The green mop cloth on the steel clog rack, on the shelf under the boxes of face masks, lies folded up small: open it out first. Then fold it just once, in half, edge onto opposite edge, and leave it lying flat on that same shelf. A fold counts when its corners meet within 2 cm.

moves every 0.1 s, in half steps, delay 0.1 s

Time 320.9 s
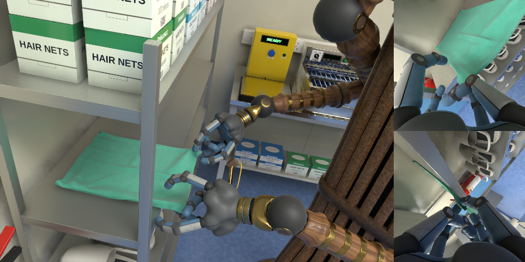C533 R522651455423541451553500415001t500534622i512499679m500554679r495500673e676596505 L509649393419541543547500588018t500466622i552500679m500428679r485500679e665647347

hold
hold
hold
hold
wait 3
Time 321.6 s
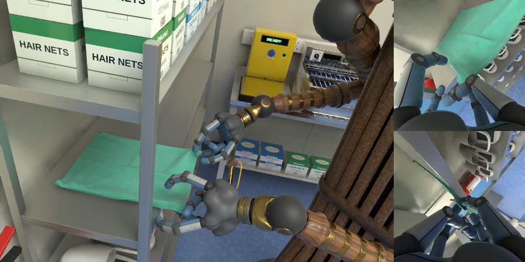C533 R522651455423541451553500415000t500534622i512499679m500554679r495500673e676596505 L509649393419541543547500588018t500466622i552500679m500428679r485500679e665647347

hold
hold
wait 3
Li492500502r506500500
hold
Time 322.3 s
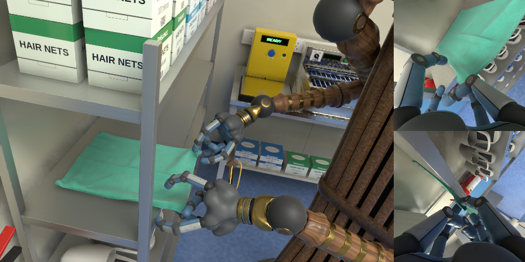C533 R522651455423541451553500415000t500534622i512499679m500554679r495500673e676596505 L509649393419541543547500588018t500466622i552500679m500428679r485500679e665647347

Li492500502r505500500
Li492500502
Li492500502
Li492500502
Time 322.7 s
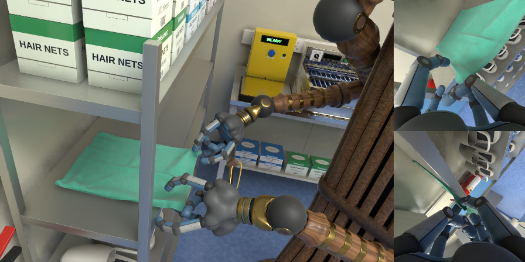C533 R522651455423541451553500415001t500534622i512499679m500554679r495500673e676596505 L509649393419541543547500588018t500466622i543500682m500428679r490500679e665647347

Li489500500
Li487500498
Li486500496
Li485500496
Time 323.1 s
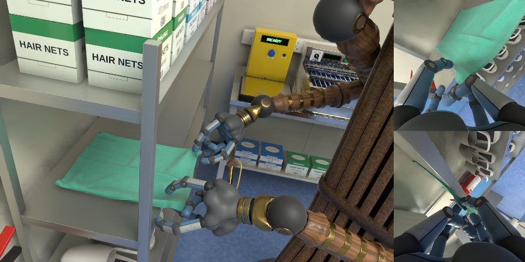C533 R522651455423541451553500415000t500534622i512499679m500554679r495500674e676596505 L509649393419541543547500588018t500466622i530500682m500428679r490500679e665647347

Li486500495
Li487500495
Li486500495
Li487500495
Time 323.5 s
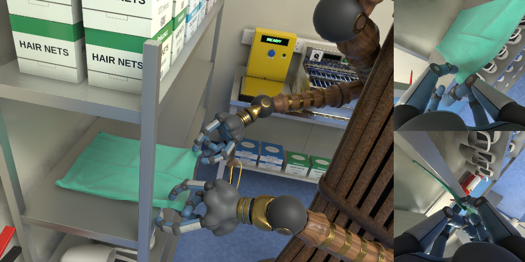C533 R522651455423541451553500415001t500534622i512499679m500554679r495500673e676596505 L509649393419541543547500588018t500466622i514500677m500428679r490500679e665647347

Li488500494
Li488500493
hold
hold
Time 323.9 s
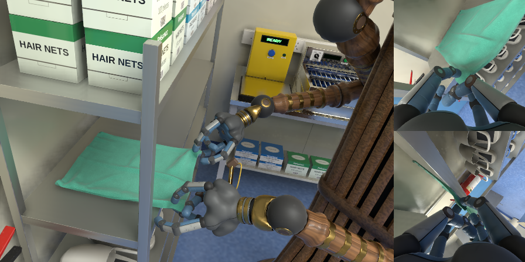C533 R522651455423541451553500415000t500534622i512499679m500554679r495500674e676596505 L509649393419541543547500588018t500466622i504500673m500428679r487500681e665647347

hold
hold
hold
hold
